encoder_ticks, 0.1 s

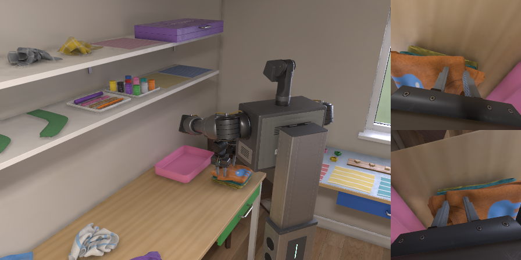R joints 76 -9 -133 32 -52 34 16, 604 -69 70, -12 12 -98, -78 -63 2, 34. L joints 74 9 -111 83 -54 -16 110, 505 46 69, 10 -14 -98, 78 63 -1, 34. Torso joints 844. Base. Camera -1193 961 1152, 85 -37 -38, -39 -92 2
2912,1950,535,2415,1461,2434,2234,34,2889,2153,782,2992,1429,1867,3301,34,844,0,0,2048

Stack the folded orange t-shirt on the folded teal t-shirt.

2888,1903,446,2321,1480,2530,2248,35,2886,2159,785,2972,1436,1894,3280,34,844,0,0,2048
